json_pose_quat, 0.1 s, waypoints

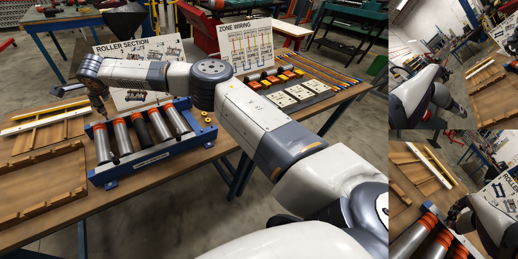R 722 53 128, 0 0 -100, 97 26 0, 11, tips 15 33 124, 24 58 125, 6 61 126, -10 43 56, -22 42 51. L 441 395 374, 42 0 -91, -91 0 -42, 96, tips 15 12 123, 21 -106 124, 4 -106 125, -13 -107 122, -28 -104 102. Base. Camera 122 -36 543, 61 -31 -72, -45 -89 0
{"right": {"position": [0.722, 0.053, 0.128], "rotation": [0.002, 0.609, 0.793, 0.001], "gripper": 0.011, "thumb": [0.015, 0.033, 0.124], "index": [0.024, 0.058, 0.125], "middle": [0.006, 0.061, 0.126], "ring": [-0.010, 0.043, 0.056], "little": [-0.022, 0.042, 0.051]}, "left": {"position": [0.441, 0.395, 0.374], "rotation": [0.153, -0.690, 0.691, -0.153], "gripper": 0.096, "thumb": [0.015, 0.012, 0.123], "index": [0.021, -0.106, 0.124], "middle": [0.004, -0.106, 0.125], "ring": [-0.013, -0.107, 0.122], "little": [-0.028, -0.104, 0.102]}, "base": [0.000, 0.000, 0.000]}

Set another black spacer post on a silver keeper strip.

{"right": {"position": [0.722, 0.053, 0.112], "rotation": [0.001, 0.609, 0.793, 0.001], "gripper": 0.000, "thumb": [0.016, 0.044, 0.121], "index": [0.023, 0.052, 0.123], "middle": [0.006, 0.055, 0.123], "little": [-0.021, 0.040, 0.053]}, "left": {"rotation": [0.152, -0.690, 0.691, -0.152]}}
